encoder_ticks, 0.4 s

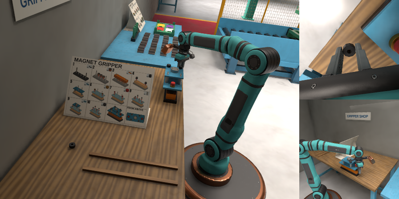R joints 61 -11 113 0 78 -18, 289 -420 90, 0 -1 -100, 69 72 -1, 26. Base. Camera 623 1075 745, -9 -85 -52, -99 4 11
2746,1921,3333,2045,2934,1848,26,0,0,2048

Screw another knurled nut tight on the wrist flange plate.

2729,1896,3277,2041,3019,1627,0,0,0,2048
